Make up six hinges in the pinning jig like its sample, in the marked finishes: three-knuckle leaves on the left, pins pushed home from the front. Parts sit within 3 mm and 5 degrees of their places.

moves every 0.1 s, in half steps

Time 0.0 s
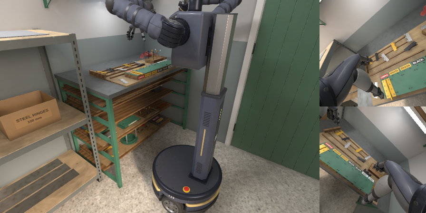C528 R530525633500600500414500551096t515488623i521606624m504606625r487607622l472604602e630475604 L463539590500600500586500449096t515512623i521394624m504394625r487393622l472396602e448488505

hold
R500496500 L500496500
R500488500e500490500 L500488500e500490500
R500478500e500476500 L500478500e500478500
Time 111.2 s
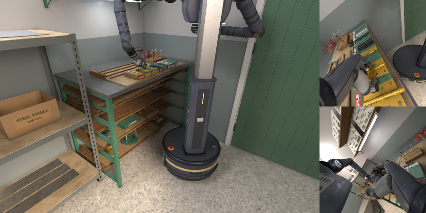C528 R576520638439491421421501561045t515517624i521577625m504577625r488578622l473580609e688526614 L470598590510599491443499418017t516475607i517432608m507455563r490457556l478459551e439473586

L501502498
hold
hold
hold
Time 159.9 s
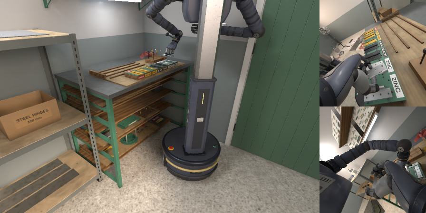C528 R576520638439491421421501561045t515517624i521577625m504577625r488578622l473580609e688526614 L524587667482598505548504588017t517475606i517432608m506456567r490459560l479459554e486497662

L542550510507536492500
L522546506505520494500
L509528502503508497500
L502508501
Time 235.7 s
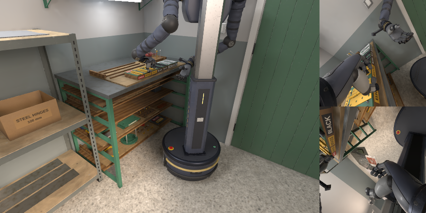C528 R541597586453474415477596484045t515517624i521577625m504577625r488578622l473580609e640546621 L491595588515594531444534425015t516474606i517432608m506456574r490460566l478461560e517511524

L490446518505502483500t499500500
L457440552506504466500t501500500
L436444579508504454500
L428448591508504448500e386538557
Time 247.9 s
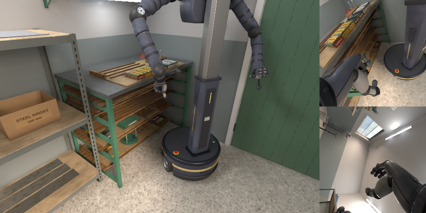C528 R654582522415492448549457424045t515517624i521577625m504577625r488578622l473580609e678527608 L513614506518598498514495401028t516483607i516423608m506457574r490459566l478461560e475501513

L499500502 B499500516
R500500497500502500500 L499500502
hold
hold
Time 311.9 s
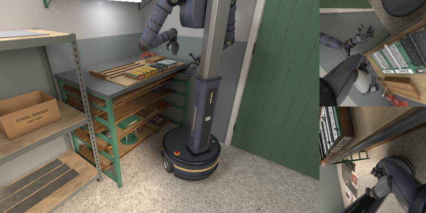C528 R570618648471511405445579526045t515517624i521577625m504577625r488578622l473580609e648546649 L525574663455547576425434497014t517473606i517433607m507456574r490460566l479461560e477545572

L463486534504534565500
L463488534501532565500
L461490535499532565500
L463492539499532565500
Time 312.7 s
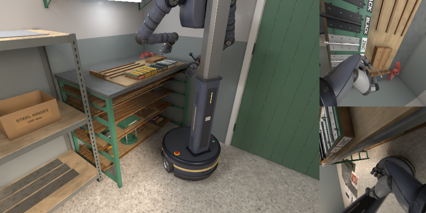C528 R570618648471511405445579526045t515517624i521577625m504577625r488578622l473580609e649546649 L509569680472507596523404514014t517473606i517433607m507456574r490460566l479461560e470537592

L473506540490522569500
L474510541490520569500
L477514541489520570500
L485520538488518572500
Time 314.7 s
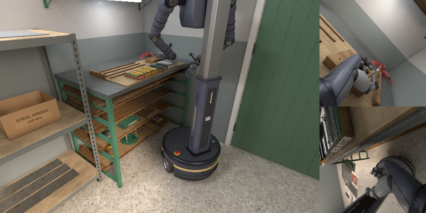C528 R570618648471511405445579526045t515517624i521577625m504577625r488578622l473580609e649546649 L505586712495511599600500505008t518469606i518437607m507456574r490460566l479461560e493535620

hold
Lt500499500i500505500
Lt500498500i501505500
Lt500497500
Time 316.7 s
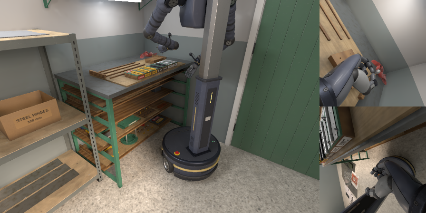C528 R570618648471511405445579526045t515517624i521577625m504577625r488578622l473580609e648546649 L507569709488509599593466514000t518464606i520449608m507456565r490459558l479460553e483531619

L517492480513482437500t501494498m500499498r499499499l500499499
L516494479513480437500t501493497i501506496r500499498l500499499
L514496478514480438500i500507496m500500499
L513496476514480438500t501492496i500508495r500499499
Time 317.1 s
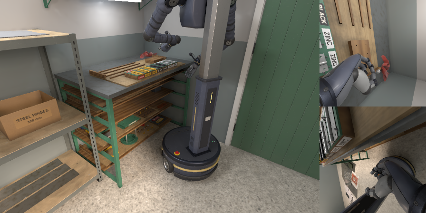C528 R570618648471511405445579526045t515517624i521577625m504577625r488578622l473580609e648546649 L510568705477507597563425521000t517463606i520449608m507455564r490458557l478458551e483535613

L514496475513478440500m500500499
L517498475515478441500
L517502475516478439500r500499499
L517502472513476440500
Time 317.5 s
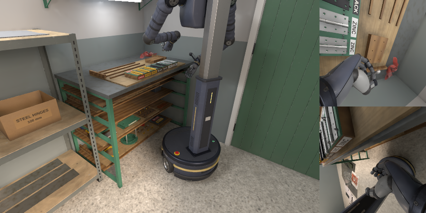C528 R570618648471511405445579526045t515517624i521577625m504577625r488578622l473580609e648546649 L512568700466510593524405519000t518463606i520449608m507455563r490458556l478458551e483539606

L516502469512476438500
L519504469512476438500t501493496i501507495l500500499
L519506469510476440500t501492496i501508495
L521508467507474440500i501508494
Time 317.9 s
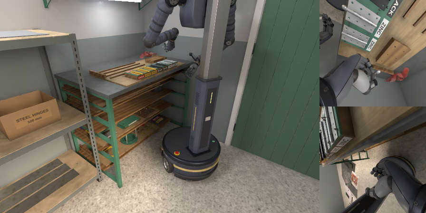C528 R570618648471511405445579526045t515517624i521577625m504577625r488578622l473580609e648546649 L517570692455524586468406509000t518463606i520449608m507455563r490457556l478458551e485544596

L522508466505474440500t502491495i501509494
L524510463503474439500
L526512461500474439500
L529514461497474439500e523520443
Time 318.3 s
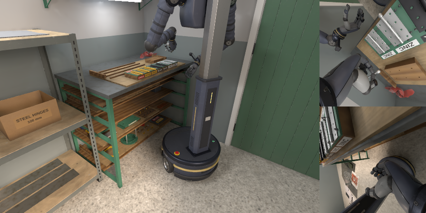C528 R570618648471511405445579526045t515517624i521577625m504577625r488578622l473580609e648546649 L522573683454545577428431497000t518464607i519449608m507455563r490457556l478458550e487549585

L530514460496474441500t501492496i501507496e527520442
L533516460493474441500t500495497i501504497
L536516459489474440500t500495498i501504498l500500501
L538518459485472441500m500500501r500500501
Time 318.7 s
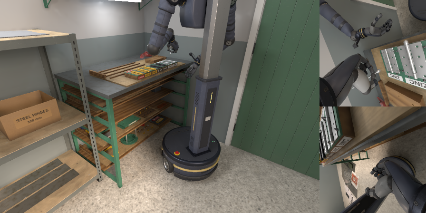C528 R570618648471511405445579526045t515517624i521577625m504577625r488578622l473580609e649546649 L530577673466569564406470483000t519464607i519449608m507455563r490457556l478458551e493552572

L543520458483472443500
L547522459481472443500l501500501
L550522458478472443500e549506450
L551524457477470445500
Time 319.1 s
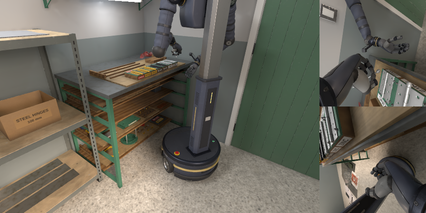C528 R570618648471511405445579526045t515517624i521577625m504577625r488578622l473580609e649546649 L542583663489588546407508463000t519463607i520449608m507455564r490457557l478458552e502554561

L554524457475470446500
L557526457473470449500e540498458
L558528458470470450500e530496460
L558528461471470451500e522494463
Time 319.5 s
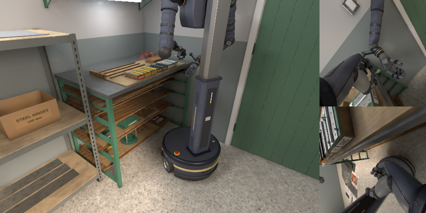C528 R570618648471511405445579526045t515517624i521577625m504577625r488578622l473580609e648546649 L555589653517595527427531439000t519463607i520449608m507455564r490457557l478458552e512554552

L552530465475472459500e515494468
L526540483484482476500
L499546502494492489500
L491530508
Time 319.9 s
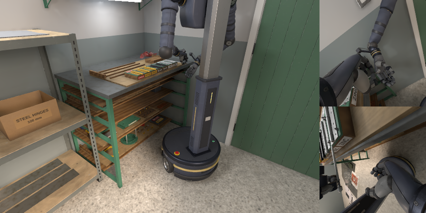C528 R570618648471511405445579526045t515517624i521577625m504577625r488578622l473580609e649546649 L560598650530593520440535428000t518463607i520449608m507455564r490457557l478458552e513553548

hold
L499502502
L500500500m500500501
hold
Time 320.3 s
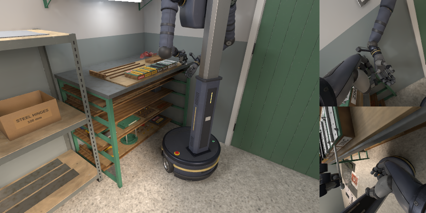C528 R570618648471511405445579526045t515517624i521577625m504577625r488578622l473580609e649546649 L560598651530593520440535428000t518463607i520449608m507455564r490457557l478458552e512553549

L497498500
L496498502
L496498502
L497498500502500501500
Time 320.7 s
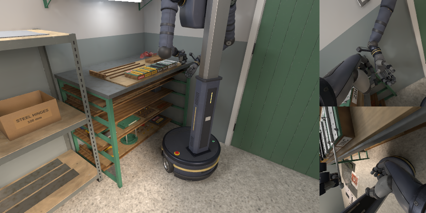C528 R570618648471511405445579526045t515517624i521577625m504577625r488578622l473580609e649546649 L559598651530593520440535428000t518463607i520449608m507455565r490457557l478458552e512553549

hold
L500500500
hold
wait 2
L500502500
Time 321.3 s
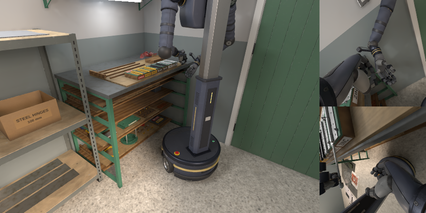C528 R570618648471511405445579526045t515517624i521577625m504577625r488578622l473580609e649546649 L559598651530593521440535428000t518463607i520449608m507455565r490457557l478458552e512553549

L499502502497500500500
hold
L499498502500500500500
L497498503
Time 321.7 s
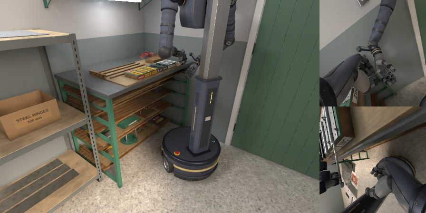C528 R570618648471511405445579526045t515517624i521577625m504577625r488578622l473580609e649546649 L559598651530593520440534428000t518463607i520449608m507455565r490457557l478458552e512553549

L497500503
L495500503
L495500503
L495500503
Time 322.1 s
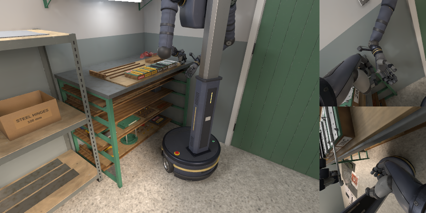C528 R570618648471511405445579526045t515517624i521577625m504577625r488578622l473580609e649546649 L558598652530593520440534428000t518463607i520449608m507455565r490457557l478458552e511553550

hold
hold
hold
L496500502
L493500505
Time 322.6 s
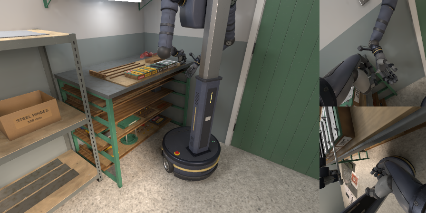C528 R570618648471511405445579526045t515517624i521577625m504577625r488578622l473580609e649546649 L557598652530593520440534428000t518463607i520449608m507455565r490457557l478458552e511553551

L491500508
L489500509
L488500508
L488500508
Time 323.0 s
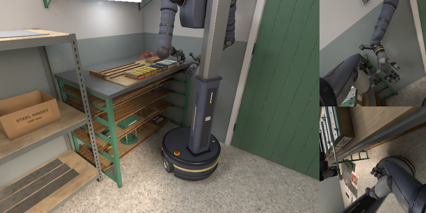C528 R570618648471511405445579526045t515517624i521577625m504577625r488578622l473580609e649546649 L555598654530593520440534428000t518463607i520449608m507455565r490457557l478458552e509554552

L486500509
L482498514
L481498515
L482500514
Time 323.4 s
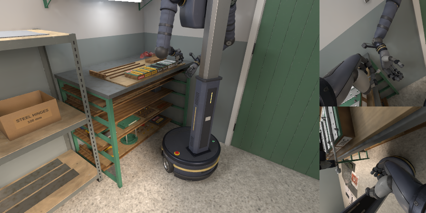C528 R570618648471511405445579526045t515517624i521577625m504577625r488578622l473580609e649546649 L552598657530593520440534428000t518463607i520449608m507455565r490457557l478458552e507554555

L480500514
L478500516
L478500516
L478500516
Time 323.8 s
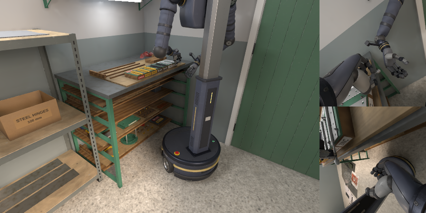C528 R570618648471511405445579526045t515517624i521577625m504577625r488578622l473580609e649546649 L547598660530593520440534428000t518463607i520449608m507455565r490457557l478458552e504554558

L485500511
L492500506
hold
L499500502
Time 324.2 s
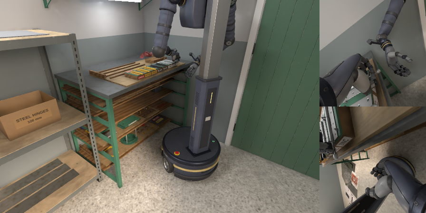C528 R570618648471511405445579526045t515517624i521577625m504577625r488578622l473580609e649546649 L545598662530593520440534428000t518463607i520449608m507455565r490457557l478458552e502554559

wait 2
L499500502t500497498i500502499
Lt500501500i500501500
Lt500502500i500499500
L498496499t500503500i500497500
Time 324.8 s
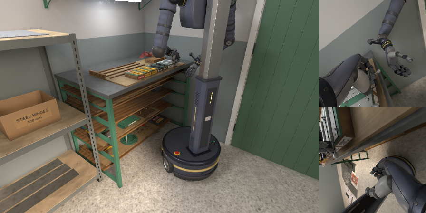C528 R570618648471511405445579526045t515517624i521577625m504577625r488578622l473580609e649546649 L544598662530593520440534428000t518464607i520449608m507455565r490457557l478458552e502554560

L497490497t500504500i500495500
L500484494t500509501i499487500m500501503r500502502l500501502e507498492
L514478496505496504500t499510500i498486500m500501505r500502504l500502503
L534476498508492509500t499505500m500501507r500501503l500501502
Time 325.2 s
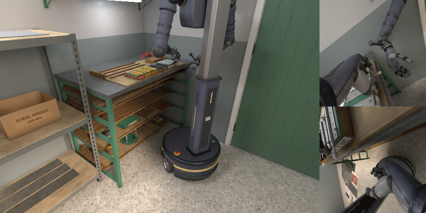C528 R570618648471511405445579526045t515517624i521577625m504577625r488578622l473580609e648546649 L545595662528593521440535428011t518472607i519438608m507456567r490459559l478459553e504554558

L549482495509490514500m499500506r500501506l501502503
L555492492511488515500l501502503e546502474
L543508493508488512500m500500502r500501505e523500480
L527518497506492508500m500500501l500500502e508498491
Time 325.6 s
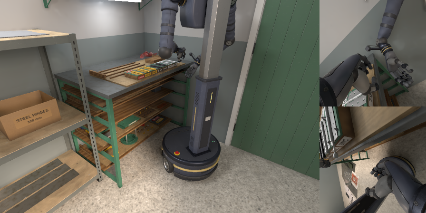C528 R570618648471511405445579526045t515517624i521577625m504577625r488578622l473580609e649546649 L555593661517594530443534425014t517473607i518433608m506456573r490460565l479462557e513554553

L510524501m500500501e498498499
L497522503e490500505
L488514508l500500501e486502509
L484506512e484502512
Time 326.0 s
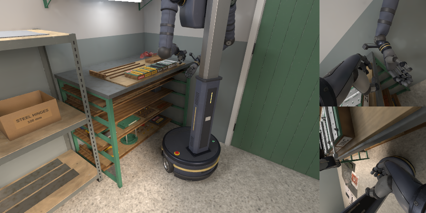C528 R570618648471511405445579526045t515517624i521577625m504577625r488578622l473580609e648546649 L555597662515594531444534425014t517473607i518433608m506456574r490460566l479461558e511554554

L478504516e481500515
L477500517l500499501e481500515
L476500519e481500515
L474500517e480500517
